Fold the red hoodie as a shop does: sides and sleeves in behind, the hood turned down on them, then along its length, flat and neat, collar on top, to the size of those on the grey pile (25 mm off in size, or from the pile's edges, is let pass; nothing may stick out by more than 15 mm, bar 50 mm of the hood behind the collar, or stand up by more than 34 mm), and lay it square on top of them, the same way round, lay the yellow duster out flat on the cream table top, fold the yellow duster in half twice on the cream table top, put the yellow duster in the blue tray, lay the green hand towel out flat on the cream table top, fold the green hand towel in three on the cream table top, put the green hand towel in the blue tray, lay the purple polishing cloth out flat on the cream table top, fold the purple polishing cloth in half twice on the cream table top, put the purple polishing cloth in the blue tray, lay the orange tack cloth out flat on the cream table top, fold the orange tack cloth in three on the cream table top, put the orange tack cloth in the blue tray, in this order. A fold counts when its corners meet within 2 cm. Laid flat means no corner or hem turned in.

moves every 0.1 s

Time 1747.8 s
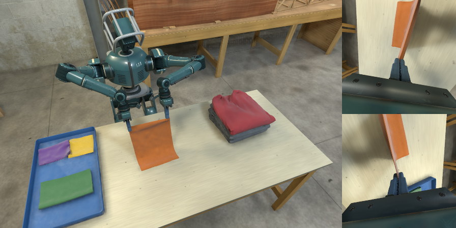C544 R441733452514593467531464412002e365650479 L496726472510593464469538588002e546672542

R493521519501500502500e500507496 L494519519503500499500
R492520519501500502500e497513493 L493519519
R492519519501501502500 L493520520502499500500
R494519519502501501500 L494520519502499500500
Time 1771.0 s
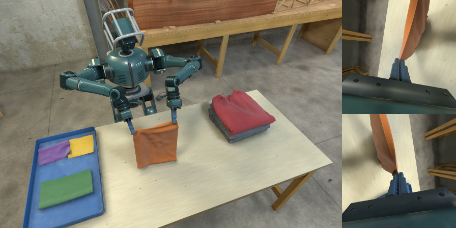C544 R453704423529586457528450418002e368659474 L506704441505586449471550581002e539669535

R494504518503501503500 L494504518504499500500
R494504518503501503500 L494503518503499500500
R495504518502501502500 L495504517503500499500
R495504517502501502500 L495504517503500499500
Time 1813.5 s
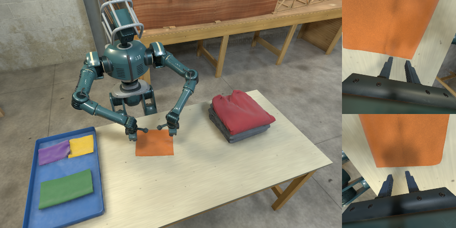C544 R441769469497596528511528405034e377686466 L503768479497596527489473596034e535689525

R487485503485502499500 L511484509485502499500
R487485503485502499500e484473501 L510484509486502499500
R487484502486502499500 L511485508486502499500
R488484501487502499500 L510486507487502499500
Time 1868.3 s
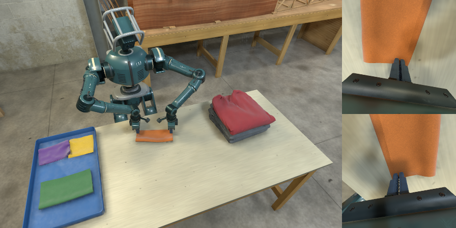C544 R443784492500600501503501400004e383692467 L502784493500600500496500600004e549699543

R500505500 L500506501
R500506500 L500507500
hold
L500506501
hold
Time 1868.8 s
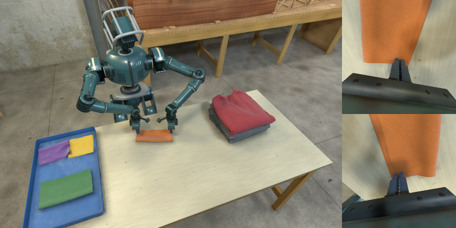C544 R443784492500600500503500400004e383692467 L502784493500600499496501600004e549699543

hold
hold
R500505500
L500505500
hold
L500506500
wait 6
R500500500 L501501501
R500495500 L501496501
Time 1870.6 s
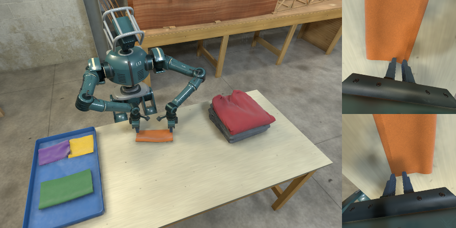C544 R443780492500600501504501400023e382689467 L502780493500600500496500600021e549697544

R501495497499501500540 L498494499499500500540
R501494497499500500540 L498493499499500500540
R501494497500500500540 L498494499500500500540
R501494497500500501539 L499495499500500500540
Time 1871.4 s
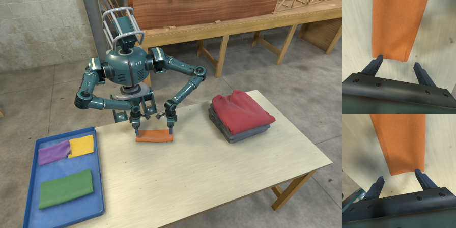C544 R444774490500600499504499400084e381686467 L500774492500600498496502600084e550695544

R501497499499500500500 L499497500
L499499500
R500500500
hold
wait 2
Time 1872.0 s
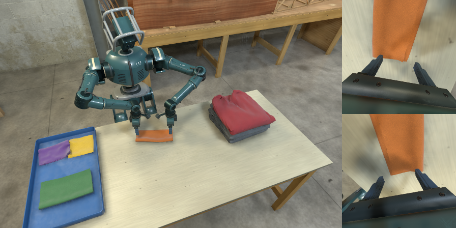C544 R444773490500600498504498400084e382685467 L500773492500600498496502600084e550694544

R500507499 L500508499499500500500
R499514499 L500515499
R499517499500500499500 L499517498
R499516500 L499516498
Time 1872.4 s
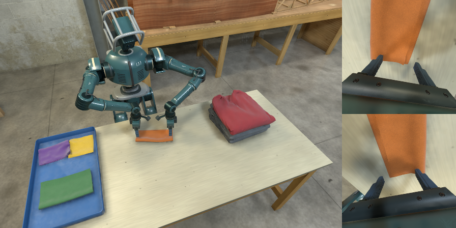C544 R444778489500600498504498400084e382688467 L500779491500600497496503600084e549697543

R499512500 L500511499499500499500
R500507500 L500507501
R501505500 L500505500
R501505500 L500504500
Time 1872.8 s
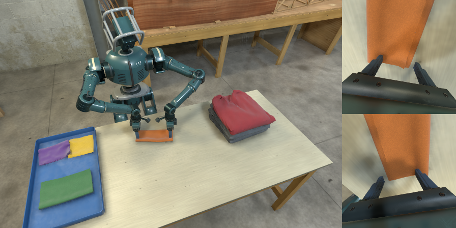C544 R444782489500600498504498400084e382691467 L500782491501600497496503600084e548699542

R500504500 L500504500
R500504500 L500504500
R500503500
L500501500
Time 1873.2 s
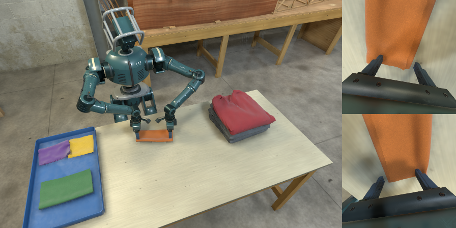C544 R444784489500600498504498400084e383692467 L500784491501600497496503600084e548700542

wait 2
R500501500 L500501500
R500502500 L500503500
R500503500
R500504500 L500503500
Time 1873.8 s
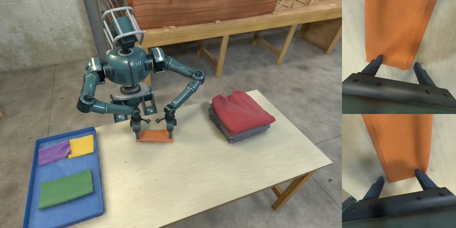C544 R444784489501600498504498400084e383692467 L500784491501600496496504600084e548700542

R500504500 L500504500
hold
hold
R500504500
L500504500
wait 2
R500504499501500500496 L500504499501500501496
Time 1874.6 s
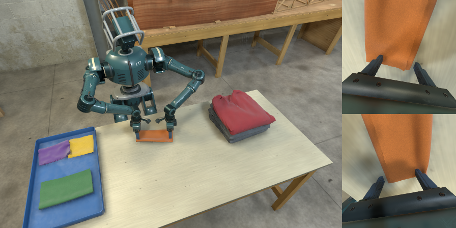C544 R444784489501600497504497400084e383692467 L500784491501600496496504600084e548700542

R500504498501500500492 L500504498501500501492
R500504497 L500504498
R499504498502500500493 L500503499501500500494
R499504498 L500503499
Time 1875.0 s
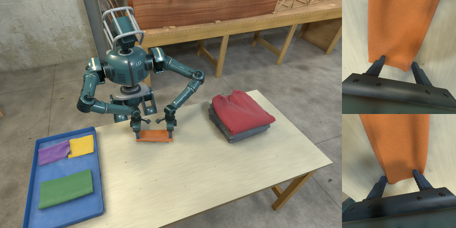C544 R444784488501600497504497400070e383692467 L500784489500600496496504600071e548700542

R499504499501500500497 L500503499501500500496
L500503499
R500504499501500501496 L501503499501501500496
R500504498 L501504498
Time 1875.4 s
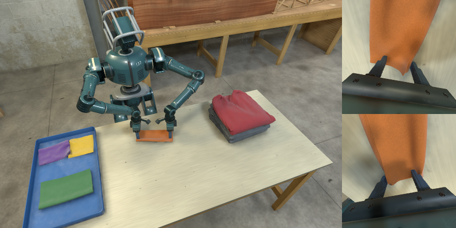C544 R444784487501600496504496400064e383692467 L500784489501600495496505600063e548700541

R499504498501500500494 L500504498501500500496
R499504497
R499504498502500500497 L501504499501500500496
R499504497 L501504498
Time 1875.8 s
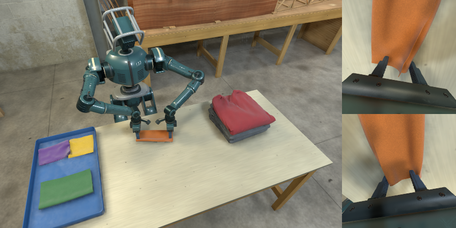C544 R444784486501600496504496400055e382692467 L500784488501600495496505600055e547700541

R499505498501500501496 L500503498501500500496
R499505497 L501503498
R499505498 L501503499
R499505498
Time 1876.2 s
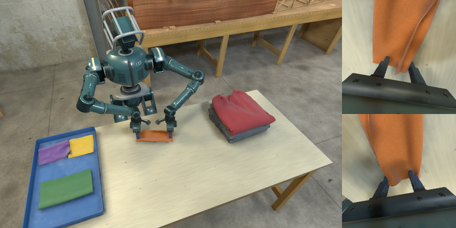C544 R444784485501600496504496400051e382692467 L500784487501600495497505600051e547700540

hold
hold
R499505498500501500494 L500503498501500500494
R499505497499501500490 L500503497500500500490
R499504498 L501503498
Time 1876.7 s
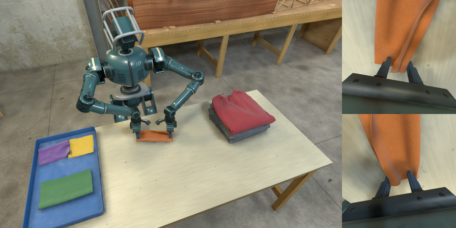C544 R444784484501600494503494400041e382692467 L500784486501600495497506600041e547700540

R499504499501500501496 L501503499501500500496
L500503498
R499504499500500500496 L500504499500500500496
R500504498 L500504498
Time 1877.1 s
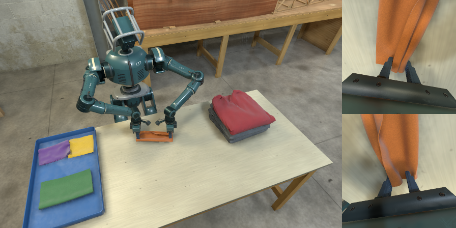C544 R444784484501600493504493400034e382692467 L500784485501600494497506600034e547700539

R500504498500500500495 L500504498500500500495
R500504498 L500504498
R499504498501500500496 L500504499500500501496
R499504498500500500500 L500504498
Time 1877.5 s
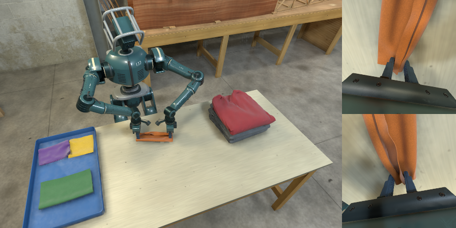C544 R444784483501600493504493400027e382692467 L500784484501600493497507600026e546701539

R499504498500500501495 L500504498500500500496
R499504497 L501504498
R499504497 L501504499
hold
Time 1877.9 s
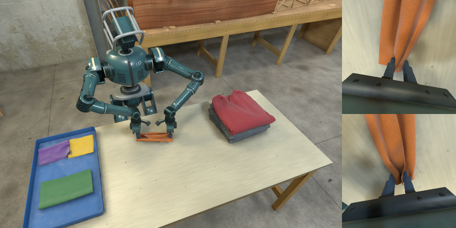C544 R444784482501600492504492400022e382692467 L500784483501600492496508600022e546701539

L501504499
hold
R499504498500500500504
hold
hold
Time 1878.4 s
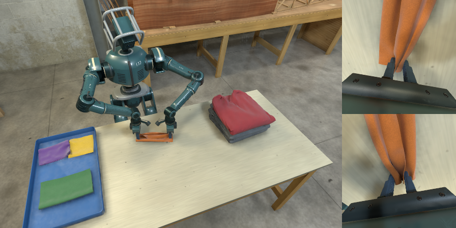C544 R444784482501600492504492400026e382692467 L500784483501600492496508600022e546701539

R499504499501500500496
hold
hold
hold
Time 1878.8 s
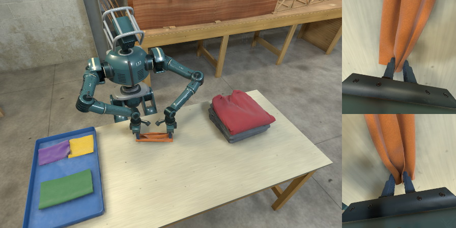C544 R444784482501600492504492400023e382692467 L500784483501600492496508600022e546701539

R499503499501501501496 L501503498500500500496
R499503498
R499503497500500501496 L501503497
R499503497 L501503498501500500496
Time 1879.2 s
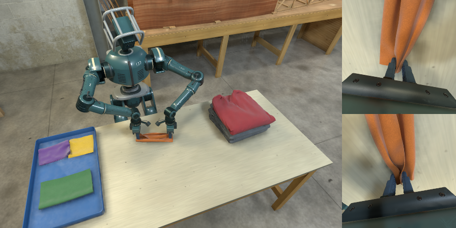C544 R444784481501600492504492400017e382692467 L500784482501600492496508600015e546701539

R500503497500500500496 L501503497
R500504497 L501503498501500500496
R500504496
L501503499500500500497
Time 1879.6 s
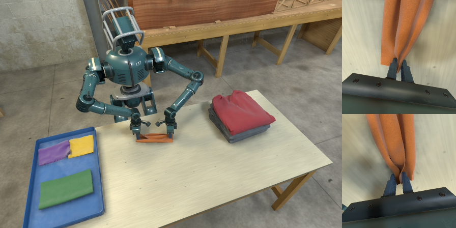C544 R445784480501600492504492400016e382692467 L500784482500600492496508600010e546701538

R499504498501500500496
hold
R499504498500501501500
R499504498500501501500 L501503500501500500497
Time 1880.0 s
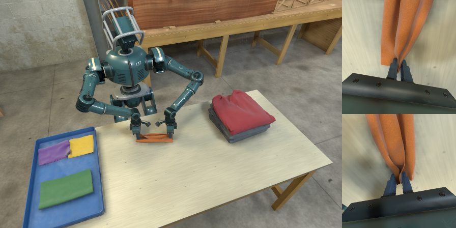C544 R445784480501600492504492400016e382692467 L500784482500600492497508600009e546701538

L501503500501500500506
L501503499500500499506
hold
hold
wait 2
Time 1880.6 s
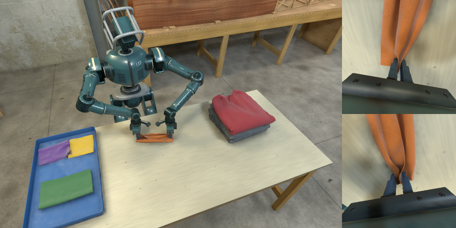C544 R445784480501600493504493400016e382692467 L500784482501600492497508600008e546701538

R498500497 L501500498501499500500
R498497496501500501500 L501497497
R498495496 L501494496501500500506
R499493497501500500496 L501492497502500500500
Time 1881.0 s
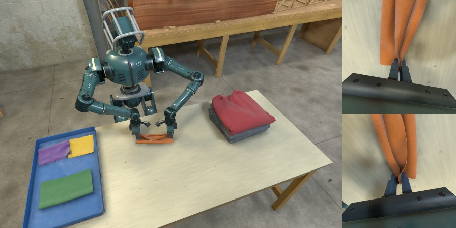C544 R444782479500600494504494400013e381691466 L500782480501600494496506600006e545700538

R499492497502500500500 L501493497
R499492496501500500497 L501493497
R500489496 L500490496
R500486496500500500497 L500486496
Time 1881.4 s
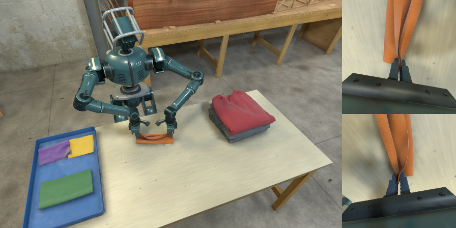C544 R444778477501600495504495400005e379689466 L501778479501600495496505600006e545698537

R500485495 L500485496501500500500
R500485495 L501485496
R500485496 L501485495
R500485497 L501484495
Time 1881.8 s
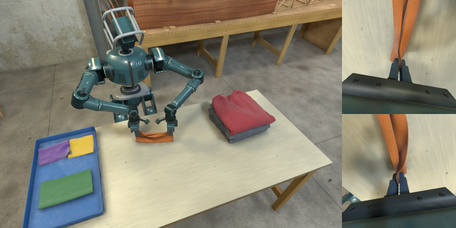C544 R444771475501600495504495400005e377685466 L501771477500600496496504600006e545695537

R500484496500500501506 L500484495
R499485496 L500486495
R499491497 L500492497
hold
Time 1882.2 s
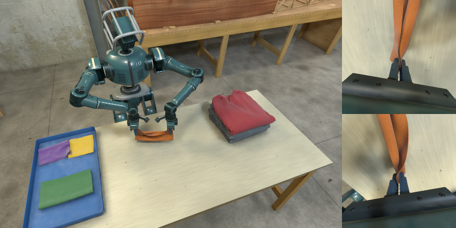C544 R444766474500600495504495400005e376682467 L501766475500600496496504600006e545693536

hold
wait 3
R495494495500499500500 L496494498500498500500
R491488489500498500500 L492487495499497500500
R490486488500497500500 L490484494499497500500
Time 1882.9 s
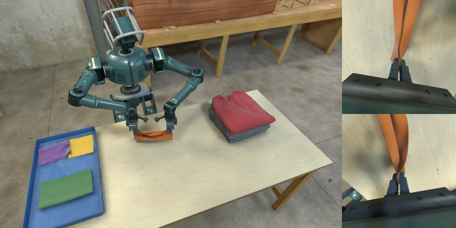C544 R443764472500600495505495400005e373680467 L500764475500600495494505600006e544692535

R491486488500497500500 L490484494500497500500
R491486488500497500500 L490484494500497500500
R489487488500497500500 L488485493499497500500
R484490483500496500500 L484489490499496500500
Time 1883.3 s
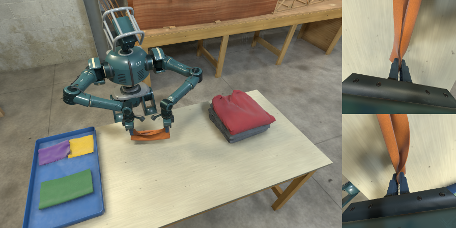C544 R439758467501600495510495401005e367678468 L495757472501600494489506599006e542689532

R480493479500495500500e480495504 L479493488500496500500
R478495476499495500500 L476496486500495500500
R478495475499495500500 L476496486499495500500e480494482
R478494476499495500500 L476495487499495500500
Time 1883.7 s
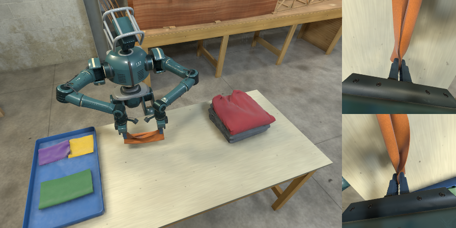C544 R429754456501600495518494402005e357677469 L484754465501600494482506598006e534687524

R477494477499495500500 L476493487499495500500
R477494477499495500500 L476493486499495500500
R477495478499495500500e484498505 L476494486499495500500
R479497481 L478497487499496500500
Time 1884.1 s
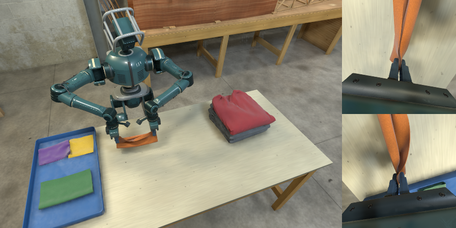C544 R419752445502600494526493404005e349677472 L473751459502600493474507596006e524686517

R481500484500498500500 L479500487
R481502485500497501500 L481501488500498500500
R481501485499497500500 L482500489499497500500
R481500485499498500500 L481500490
